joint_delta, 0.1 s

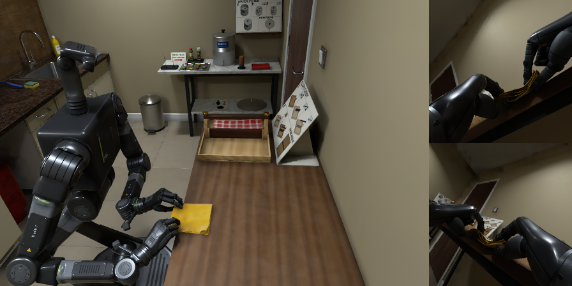R joints -25 25 10 113 136 -49 -98, 335 -190 17, 54 73 -42, 37 25 90, 0, tips 15 37 126, 25 51 126, 6 53 127, -10 41 58, -21 40 53. L joints 17 4 -87 97 -92 -84 89, 341 -101 15, 93 -5 -36, -36 1 -93, 1, tips 16 -41 123, 23 -56 125, 6 -57 125, -10 -43 56, -22 -42 51. Torso joints 253. Base. Camera 518 -932 833, -3 84 -54, 100 0 -4

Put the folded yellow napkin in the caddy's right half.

R500500500500500500500499t502521493i497492497m500490495r500501499l500501498 L569500429502561427498499t501492497i499505498m500504498r500500500l501501501 B500500500
